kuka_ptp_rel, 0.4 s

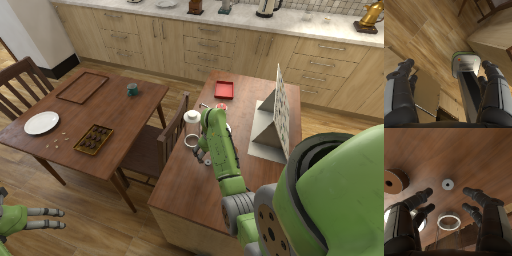R joints 17 -13 50 67 137 126 26, 478 -315 62, 7 0 -100, -5 100 0, 57, tips 19 -37 146, 18 37 147, -18 37 147, -18 -37 147. L joints 18 -35 92 60 71 -160 143, 416 307 202, 0 0 -100, 0 -100 0, 126, tips 18 74 147, 18 -74 147, -18 -74 147, -18 74 147. Torso joints 840. Base. Head -28 50. Camera 101 -36 802, 57 -30 -77, -47 -88 0

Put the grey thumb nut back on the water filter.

R: PTP_REL {A1 -0.18, A2 1.95, A3 -5.11, A4 -0.94, A5 3.83, A6 -6.47, A7 3.96}
R: GRIP(42.0)
R: SET_thumb({thumb_x 0.0, thumb_y 5.5, thumb_z 0.1})
R: SET_index({index_x 0.0, index_y -6.2, index_z 0.0})
R: SET_middle({middle_x 0.0, middle_y -6.6, middle_z 0.1})
R: SET_ring({ring_x 0.0, ring_y 6.2, ring_z 0.0})
L: PTP_REL {A1 0.02, A2 -0.22, A3 0.87, A4 -0.55, A5 0.36, A6 -0.39, A7 0.34}
SET_torso({t1 -2.7})
